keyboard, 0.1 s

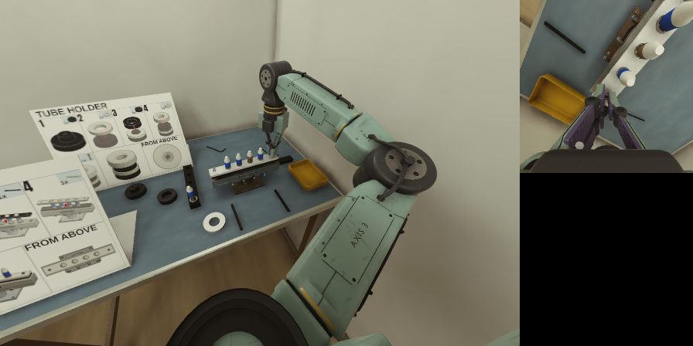R 44 373 519, 0 100 0, -87 0 50, 4. Base. Head -16 43. Camera 494, 0 68 73, 100 0 0

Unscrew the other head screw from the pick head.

> q13 x4
